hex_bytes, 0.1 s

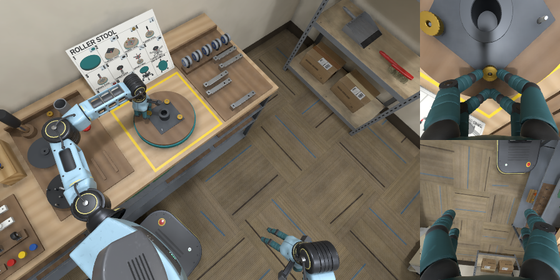R 309 812 -63, 0 100 0, -75 0 66, 112, tips 19 -66 131, 19 66 131, -19 66 131, -19 -66 131. L -219 1014 514, 0 100 0, -15 0 -99, 19, tips 20 17 130, 19 -18 131, -19 -5 128, -19 5 128. Base. Camera 1861, 8 93 35, 100 -9 0

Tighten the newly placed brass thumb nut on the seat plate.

800800800800800800000800800800800800800800800800800800800800800800800800800F5B7FE8318218007A78468007C383380083F839800800800
